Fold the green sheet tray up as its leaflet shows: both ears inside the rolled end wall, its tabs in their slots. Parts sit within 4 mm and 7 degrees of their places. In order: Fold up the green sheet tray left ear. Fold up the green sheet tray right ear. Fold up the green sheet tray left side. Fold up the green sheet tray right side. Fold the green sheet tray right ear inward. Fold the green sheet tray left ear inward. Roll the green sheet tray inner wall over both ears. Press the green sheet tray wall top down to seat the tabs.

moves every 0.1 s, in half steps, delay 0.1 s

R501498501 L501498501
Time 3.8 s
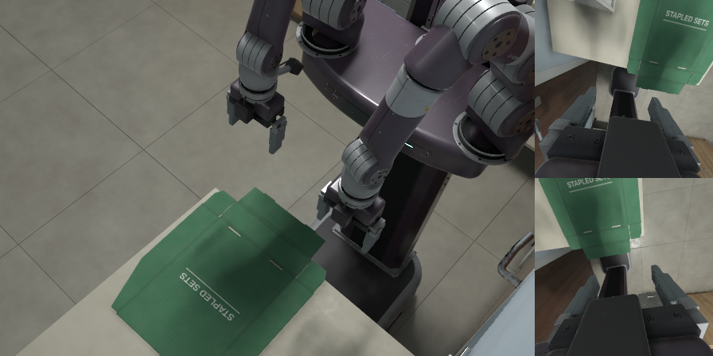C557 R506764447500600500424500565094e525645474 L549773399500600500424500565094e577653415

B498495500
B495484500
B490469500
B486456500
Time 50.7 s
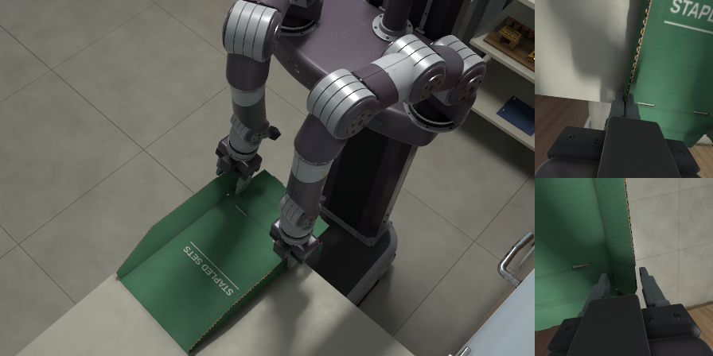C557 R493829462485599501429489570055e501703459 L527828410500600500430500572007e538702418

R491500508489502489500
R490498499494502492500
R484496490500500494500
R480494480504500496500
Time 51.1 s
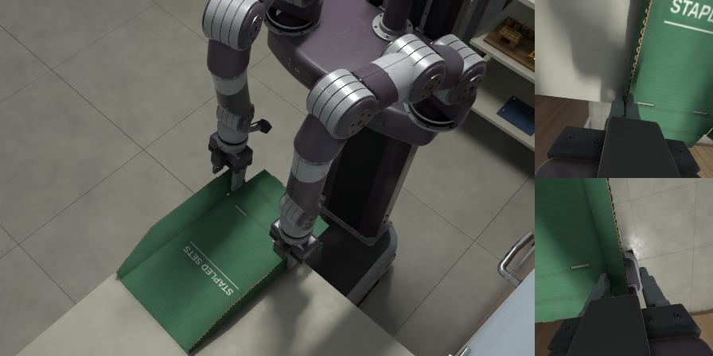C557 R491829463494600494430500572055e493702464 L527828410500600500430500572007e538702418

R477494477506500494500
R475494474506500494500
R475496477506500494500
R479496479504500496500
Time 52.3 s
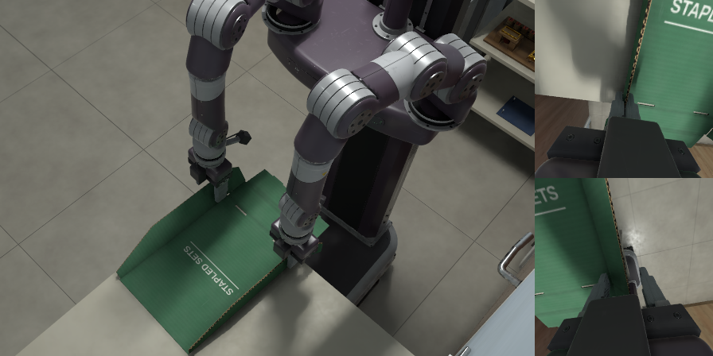C557 R482828455500600500430500572055e488702463 L527828410500600500430500572007e539702419

R514478489e520484506
R517480486
R516486487500500500493
R514488486
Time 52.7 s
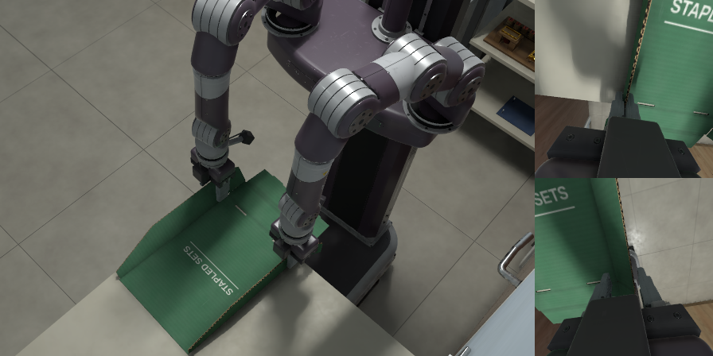C557 R485825452500600500430500572041e492699464 L527828410500600500430500572007e539702419

R516492487500500500493
R517492486
R518494484
R520496480
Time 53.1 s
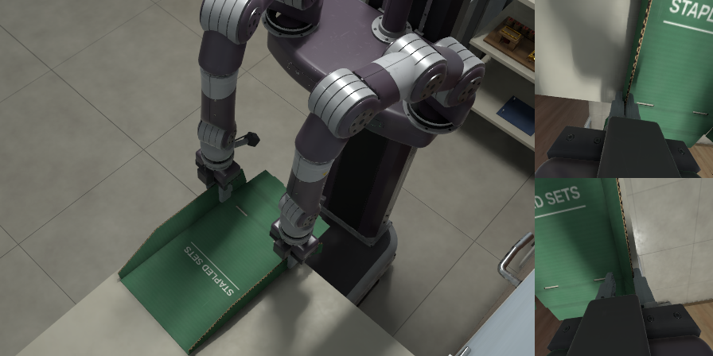C557 R488823449500600500430500572034e495697462 L527828410500600500430500572007e539703419

R520498480
R518500482
R518502482
R518504482
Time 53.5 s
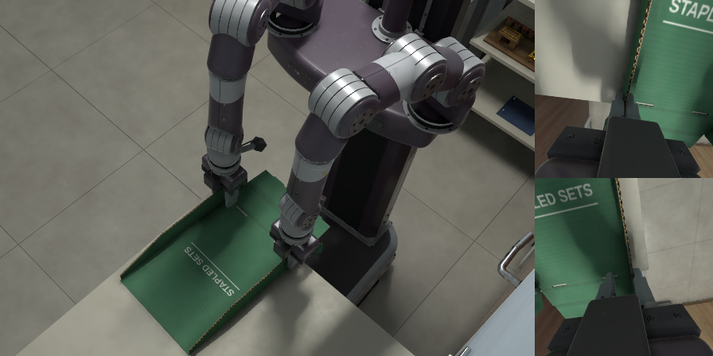C557 R491823446500600500430500572035e498698460 L528828410500600500430500572007e539703419

R518508482
R516512484
R514514486
R513514487
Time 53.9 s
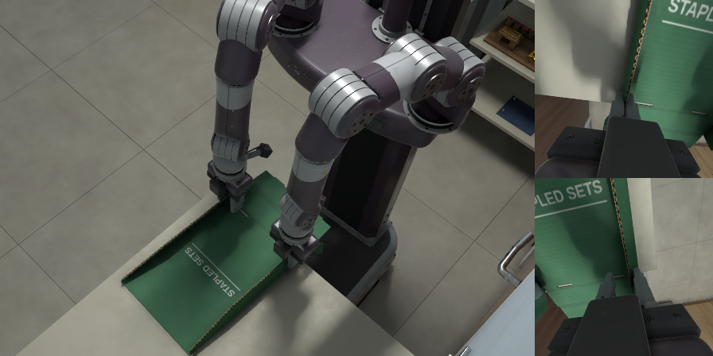C557 R494824443500600501430499572035e501700458 L528828410501600500430500572007e539703419

R511516489
R510516490
R510516493
R508516494
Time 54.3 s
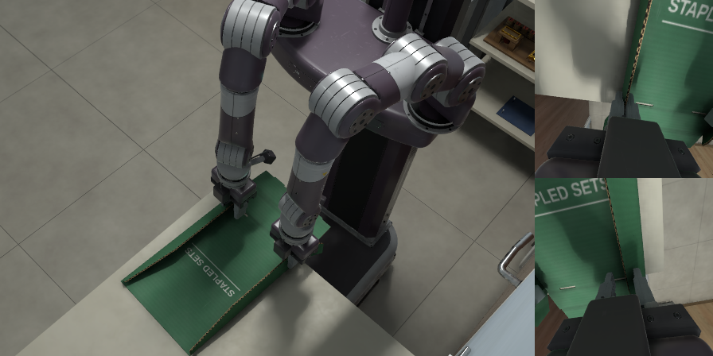C557 R496827441500600501430499572035e502702457 L528828410501600500430500572007e539703419

R507516496
R507516496
hold
hold
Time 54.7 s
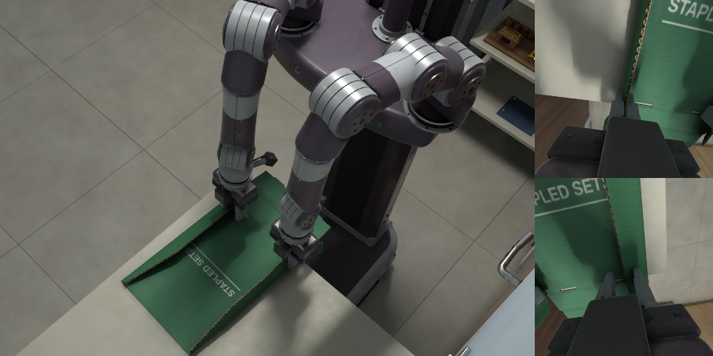C557 R496827440499600501430499572035e502702456 L528828410501600500430501572007e539703419

hold
hold
hold
hold
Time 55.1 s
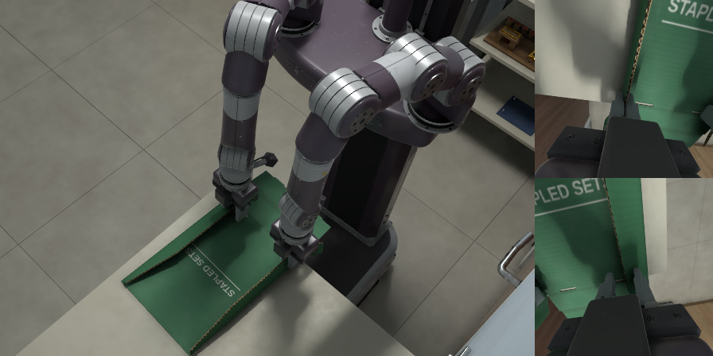C557 R496827440499600501430498572035e503703456 L528828410501600500430501572007e539703419

hold
hold
hold
hold
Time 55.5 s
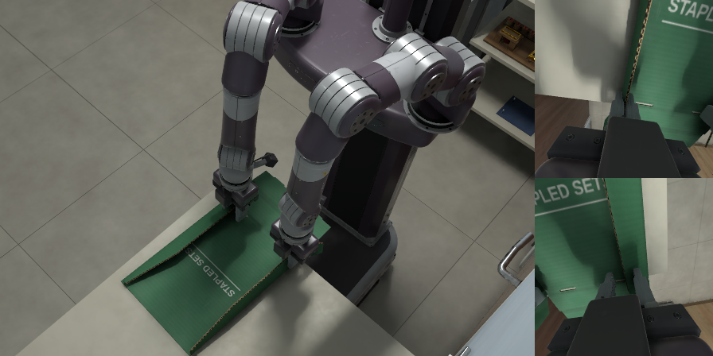C557 R496828440499600501430499572035e503703456 L528828410501600500430501572007e539703419

hold
hold
hold
hold
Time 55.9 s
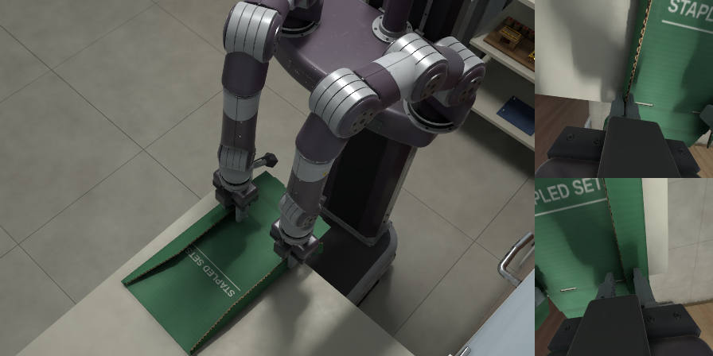C557 R496828440499600501430499572035e502703456 L528828410501600500430500572007e539703419

hold
hold
hold
hold
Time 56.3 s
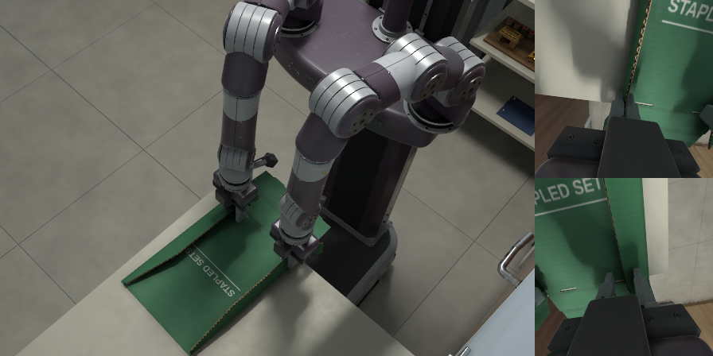C557 R496828440499600501430499572035e502703456 L528828410501600500430500572007e539703419

hold
hold
hold
hold
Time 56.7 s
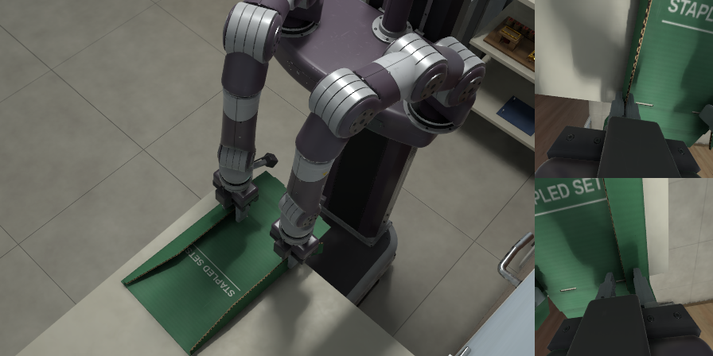C557 R497828440499600501430499572035e502703456 L528828410501600500430500572007e539703419

hold
hold
hold
hold
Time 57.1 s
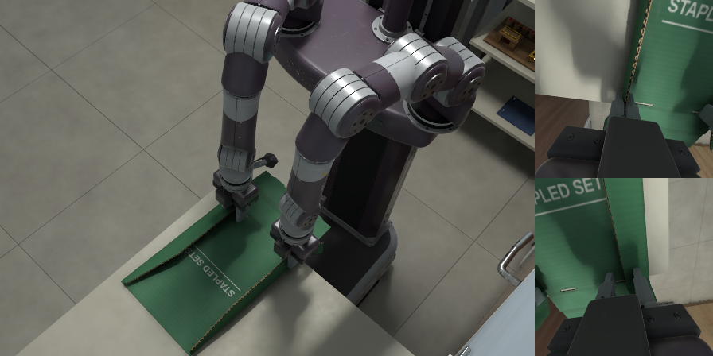C557 R497828440499600501430499572035e502703456 L528828410501600500430500572007e539703419

hold
hold
hold
hold
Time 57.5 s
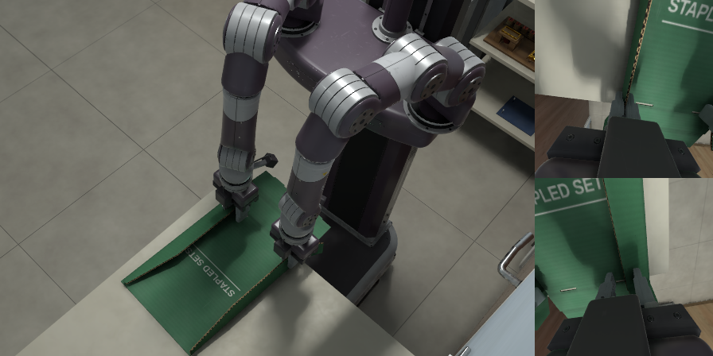C557 R497828440499600501430499572035e502703456 L528828410501600500430500572007e539703419

hold
hold
hold
hold
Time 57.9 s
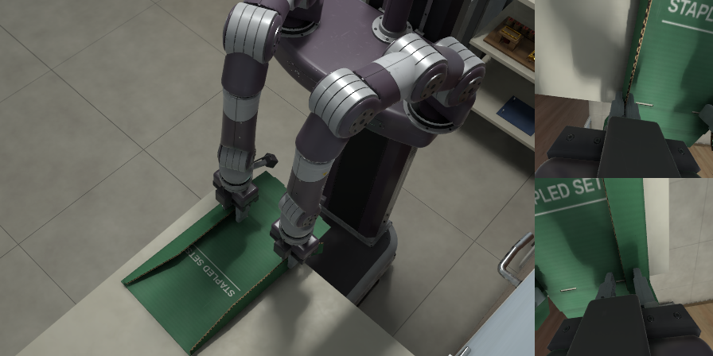C557 R497828440499600501430499572035e502703456 L528828410501600500430500572007e539703419

hold
hold
hold
hold
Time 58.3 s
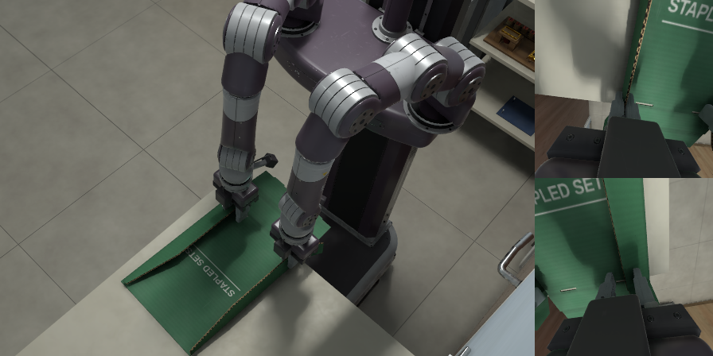C557 R497828440499600501430499572035e502703456 L528828410501600500430500572007e539703419

hold
hold
R500502503
R499496504
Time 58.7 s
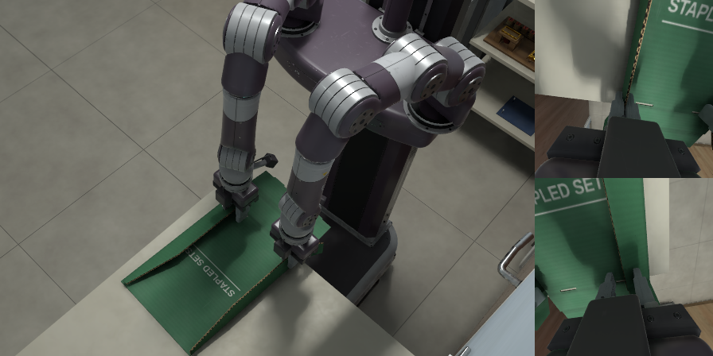C557 R497828440500600501430499572035e502703456 L528828410501600500430500572007e539703419

R496490507
R493488510
R490486513
R489486514
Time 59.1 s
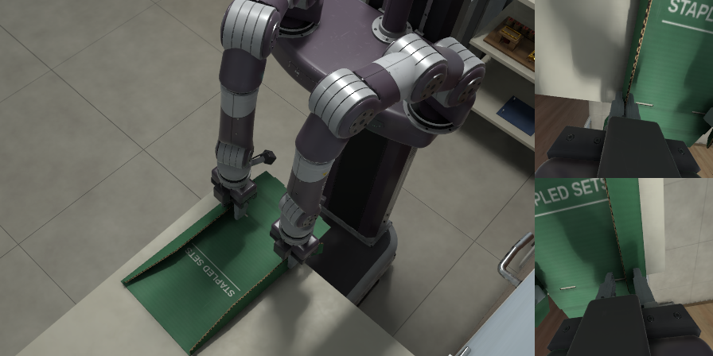C557 R495826441500600500430500572034e501700458 L528828410501600500430500572007e539703419

R486486517
R483488517
R483490517
R483492517
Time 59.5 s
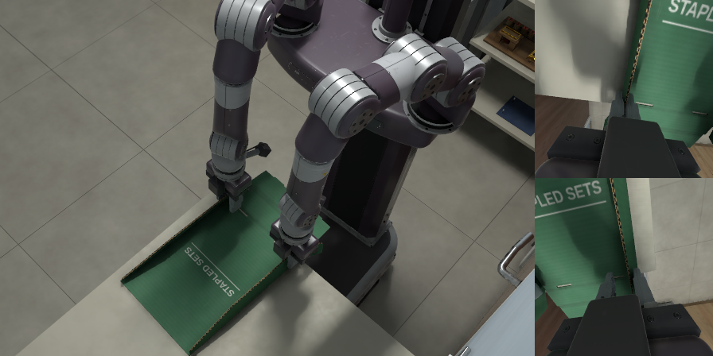C557 R492823444500600500430500571034e498698460 L527828410500600500430500572007e539703419

R483498520
R484500521
R486502520
R487502518
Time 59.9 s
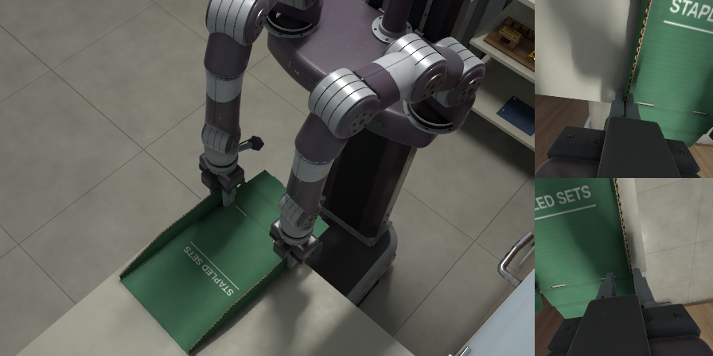C557 R489823448500600500430500571034e495698462 L527828410500600500430500572007e539703419

hold
R499500504
hold
hold
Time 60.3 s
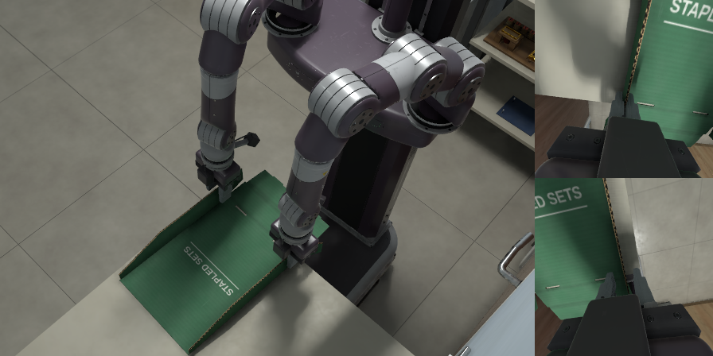C557 R487824450500600500430500572034e494698463 L527828410500600500430500572007e539703419

R510496493
R517494486
R518494482
R517496483
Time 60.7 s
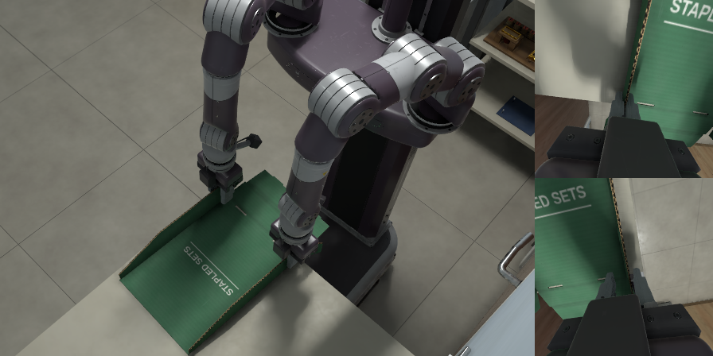C557 R489823448500600500430500572034e496698462 L527828410500600500430500572007e539703419

R516500484
R517502486
R517504486
R517506486
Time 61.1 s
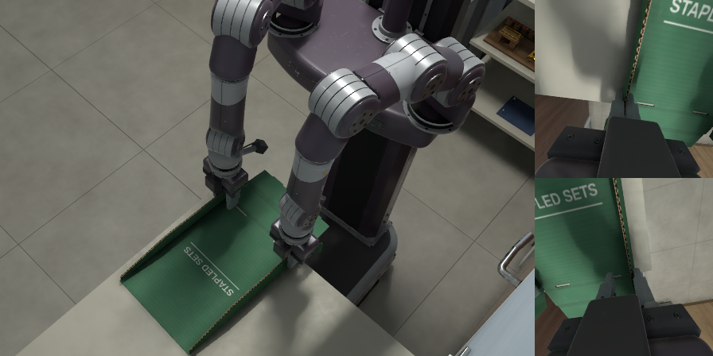C557 R492823445500600500430500572034e498698460 L527828410500600500430500572007e539703419

R516510487
R516512487
R514514489
R511516489
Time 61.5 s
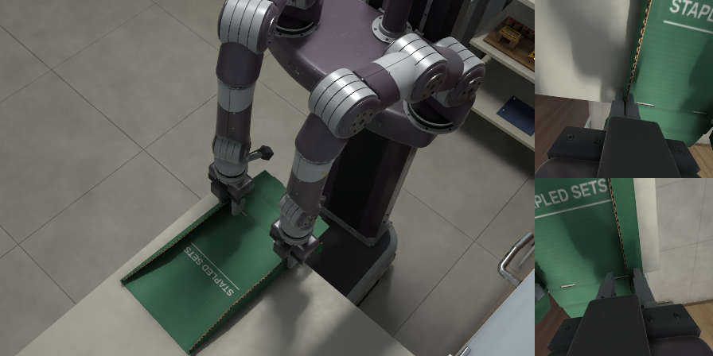C557 R495825442500600500430500572034e501701458 L528828410500600500430500572007e539703419

R510516490
R509516492
R507516493
R507520493
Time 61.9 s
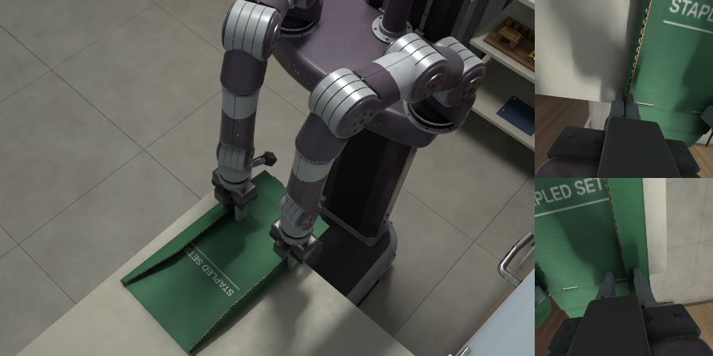C557 R496827440499600501430499572035e502703457 L527828410500600500430500572007e539703419

hold
hold
hold
hold
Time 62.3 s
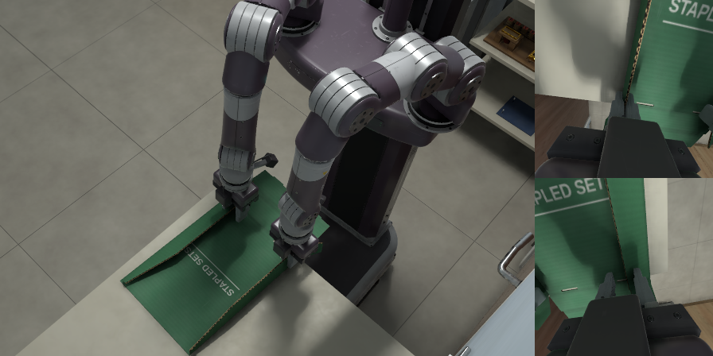C557 R496828440499600501430498572035e503703456 L527828410500600500430500572007e539703419

hold
hold
hold
hold
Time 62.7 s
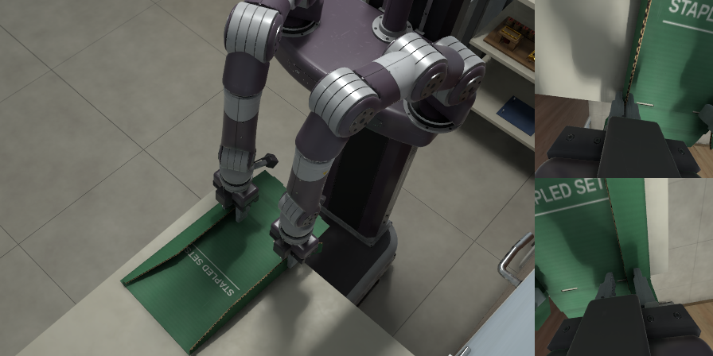C557 R497828440499600501430498572035e503703456 L527828410500600500430500572007e539703419

hold
hold
hold
hold
